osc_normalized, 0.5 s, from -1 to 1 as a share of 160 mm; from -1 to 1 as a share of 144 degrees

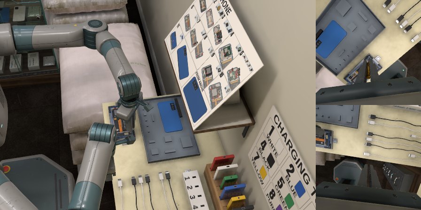R 473 -286 112, 0 0 -100, 0 -100 0, 8. L 588 -61 60, 1 0 -100, -60 -80 -1, 10. Base. Camera 474 -846 1219, 17 59 -79, 98 -21 5

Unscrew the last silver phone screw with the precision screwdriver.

[0.000, 0.000, 0.000, 0.000, 0.000, 0.000, 0.86, -0.002, 0.005, 0.000, 0.000, 0.001, 0.414, 1.00, 0.000, 0.000, 0.000]
